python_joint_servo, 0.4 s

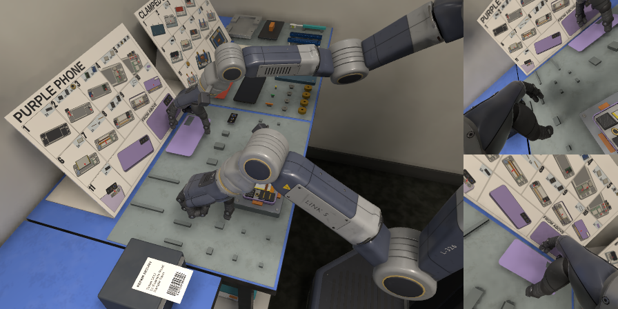R joints 9 53 -47 54 17 -62 32, 684 -98 43, 1 0 -100, 100 0 1, 84, tips 15 -2 125, 23 97 126, 6 97 125, -10 40 66, -21 39 59. L joints -6 20 0 99 -4 -82 5, 530 162 58, -1 0 -100, -100 0 1, 62, tips 15 -9 125, 23 -86 125, 6 -86 126, -10 -40 66, -22 -39 60. Torso joints 580. Base. Camera 346 537 636, 23 -67 -71, -95 -30 -3
right.servo_j([0.157, 0.926, -0.822, 0.948, 0.294, -1.082, 0.552])
right.gripper.move(0.084)
right.move_thumb(0.015, -0.002, 0.125)
right.move_index(0.023, 0.097, 0.126)
right.move_middle(0.006, 0.097, 0.125)
right.move_ring(-0.010, 0.040, 0.066)
right.move_little(-0.021, 0.039, 0.059)
left.servo_j([-0.107, 0.341, 0.006, 1.722, -0.066, -1.425, 0.089])
left.gripper.move(0.062)
left.move_thumb(0.015, -0.009, 0.125)
left.move_index(0.023, -0.086, 0.125)
left.move_middle(0.006, -0.086, 0.126)
left.move_ring(-0.010, -0.040, 0.066)
left.move_little(-0.022, -0.039, 0.060)
torso.move(0.580)
base.move(0.000, 0.000, 0.000)

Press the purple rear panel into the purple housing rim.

right.servo_j([0.130, 0.934, -0.817, 0.867, 0.292, -1.016, 0.550])
right.gripper.move(0.085)
right.move_thumb(0.015, -0.003, 0.124)
right.move_index(0.023, 0.096, 0.126)
right.move_middle(0.006, 0.096, 0.125)
right.move_little(-0.021, 0.039, 0.060)
left.move_little(-0.021, -0.039, 0.060)
